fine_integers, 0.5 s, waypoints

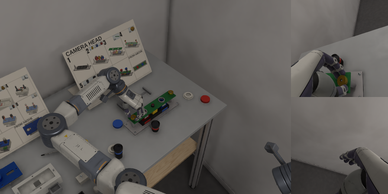R 519 43 274, 0 0 -100, 100 0 0, 96, tips 15 -12 123, 21 106 124, 4 106 125, -13 107 122, -28 104 102. L 196 639 80, 1 0 -100, -80 59 0, 19, tips 14 -28 124, 24 -62 125, 7 -62 125, -10 -43 56, -22 -41 51. Base. Camera -17 -206 1097, 21 67 -72, 95 -30 0
51927,4288,27429,22223,22204,-13,9600,1496,-1195,12309,2111,10564,12424,395,10617,12530,-1254,10667,12163,-2810,10437,10222,19570,63917,8019,-14113,27990,-25,1900,1417,-2801,12448,2354,-6186,12514,651,-6215,12481,-1034,-4318,5605,-2168,-4136,5115,0,0,0

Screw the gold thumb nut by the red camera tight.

51919,4206,27429,22228,22209,-4,9600,1493,-1192,12310,2112,10562,12425,393,10616,12531,-1256,10666,12164,-2811,10436,10223,19435,63915,7993,-23312,21025,105,3133,1464,-2281,12457,2362,-6892,12505,653,-6946,12490,-1034,-4218,5905,-2168,-4036,5415,-9,-7,3
